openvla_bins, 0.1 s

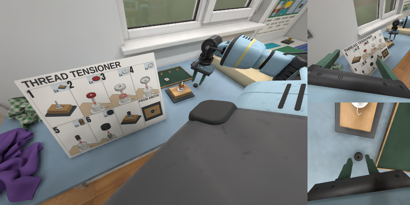R 268 -132 635, 0 65 76, -72 -53 45, 39. L -294 37 90, 17 -54 82, 88 46 12, 110. Base. Head -42 50. Camera 1201, 0 -64 -76

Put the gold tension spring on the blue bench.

126 126 124 129 133 141 91 128 128 128 128 128 128 255 128 128 128 128 128
